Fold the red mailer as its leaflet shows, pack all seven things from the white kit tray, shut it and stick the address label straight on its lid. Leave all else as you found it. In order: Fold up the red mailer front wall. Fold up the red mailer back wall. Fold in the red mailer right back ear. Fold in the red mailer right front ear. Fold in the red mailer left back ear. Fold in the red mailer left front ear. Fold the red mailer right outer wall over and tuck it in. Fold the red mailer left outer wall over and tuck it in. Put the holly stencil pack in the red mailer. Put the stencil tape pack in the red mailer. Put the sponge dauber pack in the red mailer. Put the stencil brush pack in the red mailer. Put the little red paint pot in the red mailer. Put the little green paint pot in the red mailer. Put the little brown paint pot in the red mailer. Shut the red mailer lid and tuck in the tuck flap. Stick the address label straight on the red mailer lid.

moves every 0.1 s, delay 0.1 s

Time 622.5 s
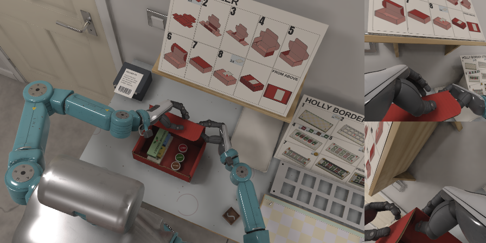C567 R514807378408500540540502592001t514527624i520543623m504544624e557805265 L500794376571568482461517409022t516473625i521435625m504436625e387773385

R501500501t502520495i499489494m501493496 L500504501501500501500t494509499i500494500m499490502
R501499501t500499500i500499500m500499500 L501498501503500500500t494513499i500491500m499485502
R501498501i500501500m501501500 L502490503505500498500t494515499m499483502
R502499500t500500499i500502501m501502500 L502484505505501496500t494513500m500495500
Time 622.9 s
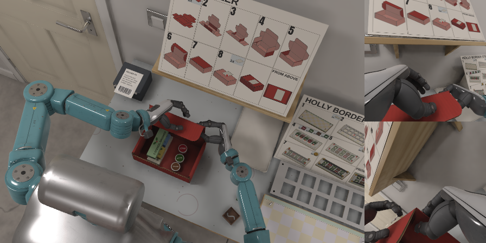C567 R514807378408500539539502592004t513524625i520543623m503544624e558805265 L500794376571569484461519410036t514478624i521428625m503425626e387773386

R505500499t500501499i500503501m500503500 L501483505504501496500t496509500m501502499e498493502
R510502497t500500499i500505501m500504500 L501486503503501496500t497506500
R514503495t501497500i501515502m500514501 L501491500t499503500
R517504493t502494500i501523503m500520502 L500495498t501501500
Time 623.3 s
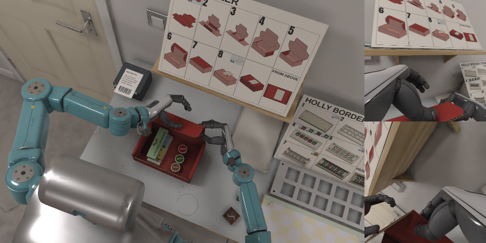C567 R517807377408500540540502592010t513521624i520543623m504548624e558805264 L501787378574565487462526411046t510487624i521426625m504424626e387771386

R520505492t502489500i501525502m500522501 L499498498t502500501m500501500
R522507490t502484499i500523500m500521500 Lt503498501
R518506492t501484500i500522500m500519500 Lt502497501
R509503496t500485500i500521500m500520500 Lt502497500
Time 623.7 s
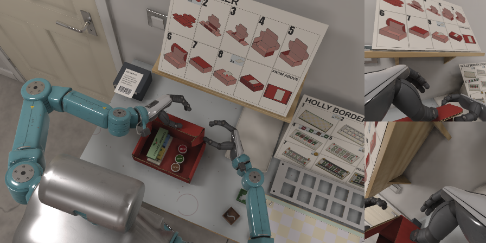C567 R525810373408500540540502592052t516507624i521573626m504575625e558805261 L501786377575565487462526411044t513485624i521426625m504425626e387771386

Rt499486500i500520500m500519500 Lt502497500
Rt499489499i500515500m500516500
Rt500495499i500509499 Lt501498500
Rt500501500 Lt501498500
